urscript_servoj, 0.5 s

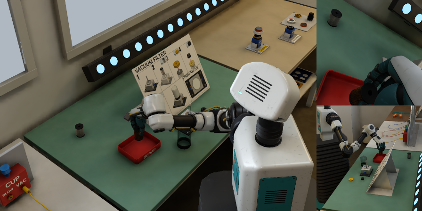R joints 4 48 130 14 -110 75, 389 -434 113, 1 0 -100, 51 -86 1, 30, tips 15 25 124, 21 70 126, 4 70 125, -13 64 122, -28 67 109. Torso joints 279. Base. Camera 315 732 1161, 0 -78 -62, -100 1 0
servoj([0.0635, 0.8345, 2.2737, 0.2482, -1.9136, 1.3135])
rq_move(176)
set_thumb([0.015, 0.025, 0.124])
set_index([0.021, 0.070, 0.126])
set_middle([0.004, 0.070, 0.125])
set_ring([-0.013, 0.064, 0.122])
set_little([-0.028, 0.067, 0.109])
set_torso([0.279])
set_base([0.000, 0.000, 0.0000])

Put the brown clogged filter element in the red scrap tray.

servoj([0.0499, 0.7764, 2.2415, 0.1837, -1.8938, 1.2832])
rq_move(217)
set_thumb([0.016, 0.040, 0.120])
set_index([0.020, 0.059, 0.123])
set_middle([0.004, 0.066, 0.124])
set_base([0.000, 0.000, -0.0001])
